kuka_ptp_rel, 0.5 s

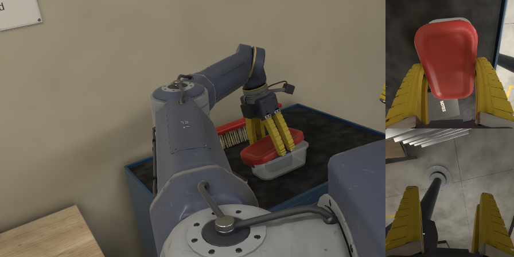R joints 107 33 -74 120 -113 132 -145, 429 -124 1255, 0 0 -100, 16 -99 0, 110. L joints 90 12 -93 44 -110 102 -60, 776 97 1025, -5 -18 -98, -87 -48 13, 94. Camera -229 235 1541, 92 6 -39, 0 -99 -14

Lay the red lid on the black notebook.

L: PTP_REL {A1 4.16, A2 5.32, A3 -4.42, A4 4.69, A5 0.22, A6 2.98, A7 -17.60}
L: GRIP(74.5)
